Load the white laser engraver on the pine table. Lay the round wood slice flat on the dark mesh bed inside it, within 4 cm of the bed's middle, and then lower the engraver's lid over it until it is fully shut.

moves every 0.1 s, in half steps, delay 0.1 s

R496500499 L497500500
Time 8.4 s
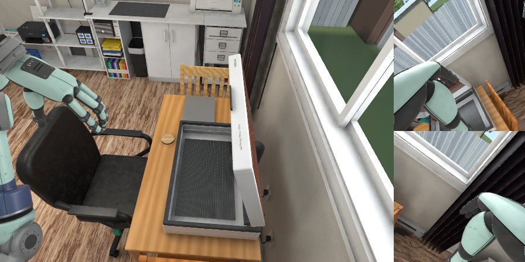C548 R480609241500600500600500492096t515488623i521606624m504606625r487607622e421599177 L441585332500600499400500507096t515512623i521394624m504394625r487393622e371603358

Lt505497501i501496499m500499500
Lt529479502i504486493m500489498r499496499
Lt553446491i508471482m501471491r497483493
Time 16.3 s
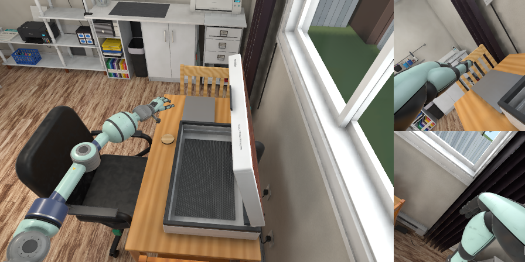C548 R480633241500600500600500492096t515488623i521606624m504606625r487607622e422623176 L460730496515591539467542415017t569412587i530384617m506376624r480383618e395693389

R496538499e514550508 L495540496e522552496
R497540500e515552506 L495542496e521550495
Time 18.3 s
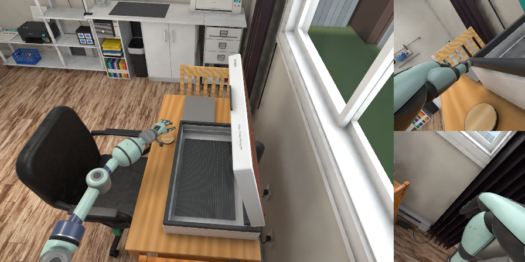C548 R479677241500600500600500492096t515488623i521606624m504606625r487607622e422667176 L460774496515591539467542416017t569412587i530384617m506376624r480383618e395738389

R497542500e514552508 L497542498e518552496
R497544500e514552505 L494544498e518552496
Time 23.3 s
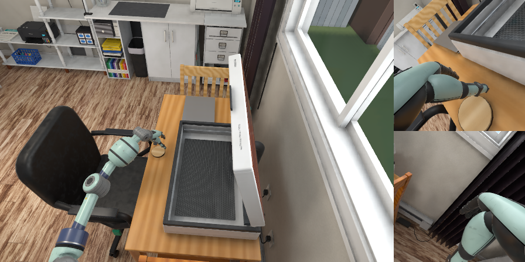C548 R480692241500600500600500492096t515488623i521606624m504606625r487607622e422682178 L450775474500600500459500409079t545484626i522393624m505388626r485389620e390746389

Lt473528497m499506499
Lt488513497
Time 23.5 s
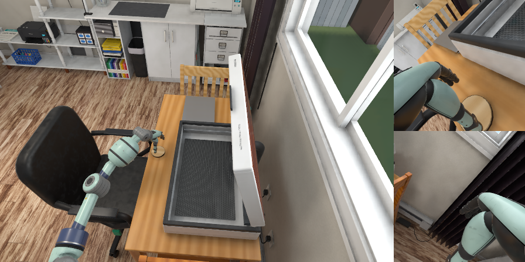C548 R480692241500600500600500492096t515488623i521606624m504606625r487607622e422682178 L450775474500600500459500409095t523503626i522394624m504392625r487392621e390746389

hold
hold
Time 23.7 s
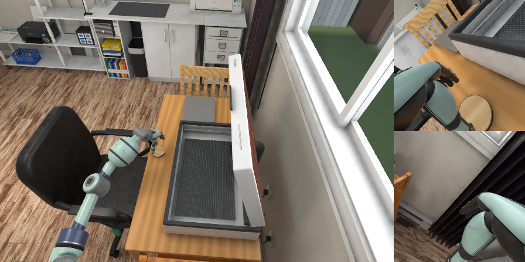C548 R480692241500600500600500492096t515488623i521606624m504606625r487607622e422682178 L450775474500600500459499409096t516511623i521394624m504394625r488393621e390746389

hold
hold
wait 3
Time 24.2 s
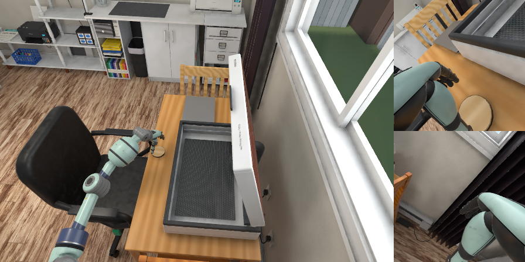C548 R480692241500600500600500492096t515488623i521606624m504606625r487607622e422682178 L450775474500600499459499409096t515512623i521394624m504394625r488393621e390746389

hold
hold
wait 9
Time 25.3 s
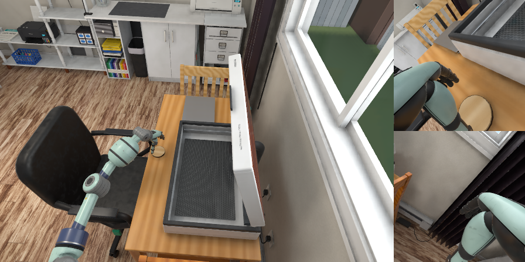C548 R480692241500600500600500492096t515488623i521606624m504606625r487607622e422682178 L450775474500600499459499409096t515512623i521394624m504394625r488393621e390746389

hold
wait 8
L496528492
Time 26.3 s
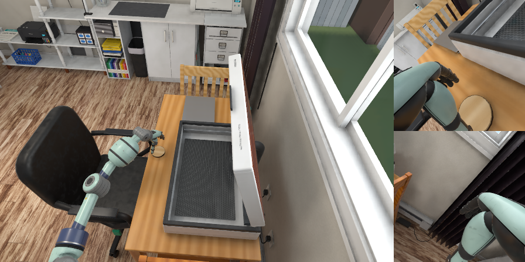C548 R480692241500600500600500492096t515488623i521606624m504606625r487607622e422682178 L450775474500600499459499409096t515512623i521394624m504394625r488393621e390746389

L497556490
L493566493
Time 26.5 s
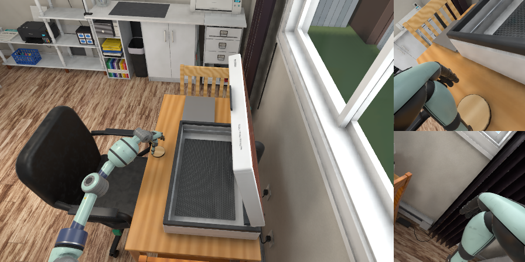C548 R480692241500600500600500492096t515488623i521606624m504606625r487607622e422682178 L450781474500600500460500409096t515512623i521394624m504394625r488393621e386744390

L495558494t500497501i500503501m500503500r500503500
L496544495
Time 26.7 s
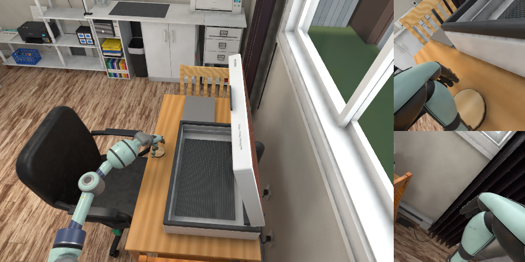C548 R479692241500600500600500492096t515488623i521606624m504606625r487607622e422682178 L450787474500600500460500409096t515512623i521395624m504394625r488394621e384743390

L497530498
L494516498
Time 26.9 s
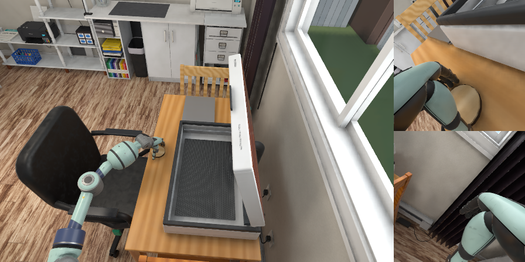C548 R480692241500600500600500492096t515488623i521606624m504606625r487607622e422682178 L450790474500600500460500409096t515510624i521397625m504396625r488396622e384743390

L495508496500500500500m500500501
L497508498
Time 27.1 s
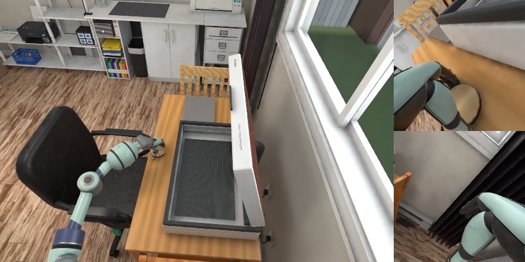C548 R479692241500600500600500492096t515488623i521606624m504606625r487607622e422682178 L450790474500600501460501409096t515509624i521397625m504396624r488396622e383743390

hold
Lt500496501i500504501m500503501r500502500
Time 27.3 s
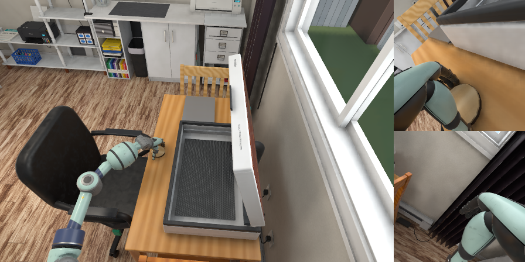C548 R479692241500600500600500492096t515488623i521606624m504606625r487607622e422682177 L450790474501600501460501409096t515510624i521397625m504396625r488396622e383743390

Lt500493501i500508501m500507501r500505500
Lt500490500m500510500r500509500
L497506498t500490500i500505500m500513500r500505500
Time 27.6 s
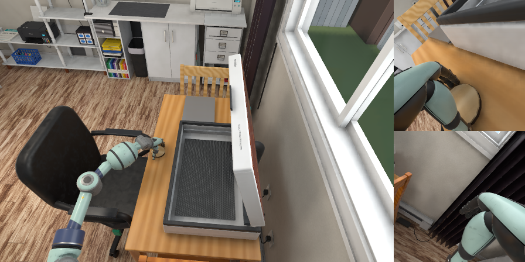C548 R479692241500600500600500492096t515488623i521606624m504606625r487607622e422682177 L450790474501600501460501409092t515506624i521403626m504397625r488400621e383743390

L498500496t500495500i500504500r500505500
L498492496t500494501i500504500m500505501r500505500
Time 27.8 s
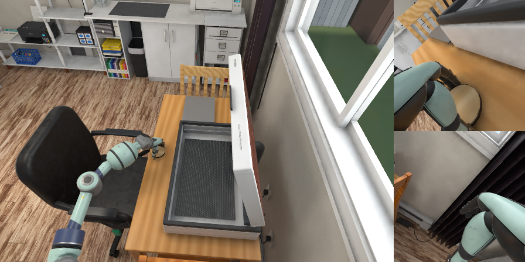C548 R479692241500600500600500492096t515488623i521606624m504606625r487607622e422682177 L450790474500600501460501409081t515501624i521405626m504405625r488404621e383743390

L497480498t500494501i500502501r500506500
L495470496t500482501i499506501m500502501r500505500
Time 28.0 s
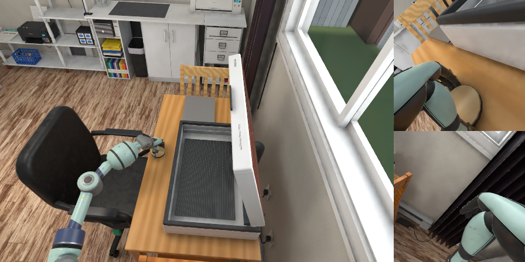C548 R480692241500600500600500492096t515488623i521606624m504606625r487607622e422682178 L450790474500600500460500409079t515501624i521407626m504407625r488406621e383743390

L494470495t501473499i499512501m500507500
L492482497t502463496i499521500m500512499
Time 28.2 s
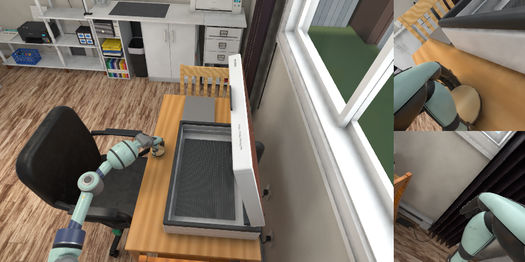C548 R480692241500600500600500492096t515488623i521606624m504606625r487607622e422682178 L450786474500600500460500409078t515499625i521406626m504406626r488410621e384743390

L494494498t502462495i500523500m500514499
Lt502464495
